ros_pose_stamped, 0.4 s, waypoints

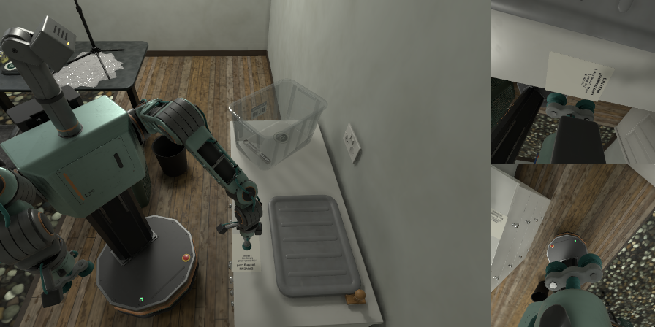R 450 -199 1250, 0 0 -100, 0 -100 0, 40. L 561 225 935, -1 0 -100, 69 -72 0, 40. Camera 841 -117 1853, -43 50 -76, 74 67 2
right_pose: {position: {x: 0.4502, y: -0.1990, z: 1.2500}, orientation: {x: -1.000, y: 0.000, z: 0.000, w: 0.000}}
right_gripper: {position: 0.0400}
left_pose: {position: {x: 0.5612, y: 0.2246, z: 0.9347}, orientation: {x: 0.928, y: 0.373, z: -0.003, w: 0.000}}
left_gripper: {position: 0.0400}

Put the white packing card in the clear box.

right_pose: {position: {x: 0.4497, y: -0.1986, z: 1.2502}, orientation: {x: -1.000, y: 0.000, z: 0.000, w: 0.000}}
left_pose: {position: {x: 0.5666, y: 0.2173, z: 0.8590}, orientation: {x: 0.928, y: 0.373, z: 0.000, w: 0.002}}
